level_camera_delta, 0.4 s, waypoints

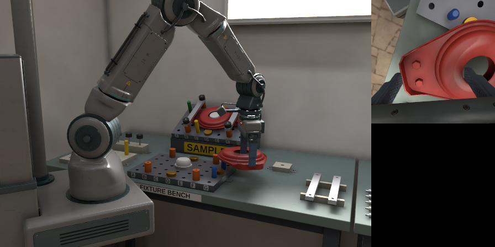R 193 347 1099, 0 100 2, -7 -2 100, 106. Base. Camera 455, 0 22 98, 100 0 0

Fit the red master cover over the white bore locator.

R437494555503442500490 B500500500
